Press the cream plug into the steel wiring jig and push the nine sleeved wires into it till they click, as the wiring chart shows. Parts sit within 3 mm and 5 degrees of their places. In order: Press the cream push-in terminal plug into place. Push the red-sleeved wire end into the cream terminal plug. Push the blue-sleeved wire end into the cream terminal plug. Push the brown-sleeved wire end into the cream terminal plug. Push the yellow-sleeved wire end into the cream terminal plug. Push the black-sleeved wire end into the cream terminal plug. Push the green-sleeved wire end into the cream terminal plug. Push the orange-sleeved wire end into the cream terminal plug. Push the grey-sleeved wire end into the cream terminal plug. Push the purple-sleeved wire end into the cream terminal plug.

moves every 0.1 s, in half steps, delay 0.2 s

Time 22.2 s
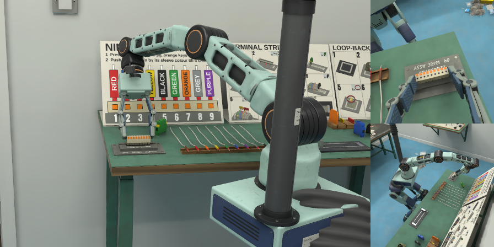C517 R473618617516577438403499475069e518549595

R499512502
R499514502
hold
hold
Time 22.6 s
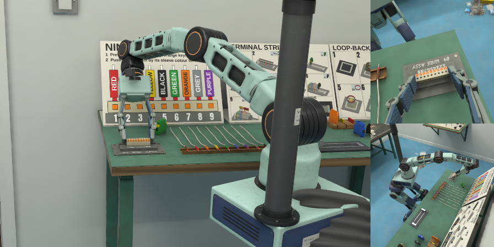C517 R473620617516577438403500475069e518550595

R501506503
R501504503500500500514
R501504503500500500511
hold
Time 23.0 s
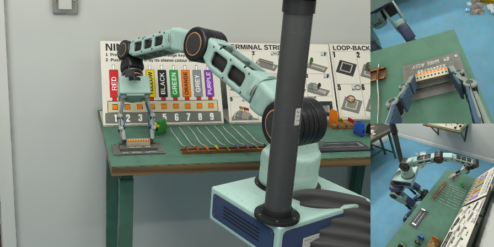C517 R473621618516577438403500475075e518550595

hold
R500496500
R502482501
R504464500
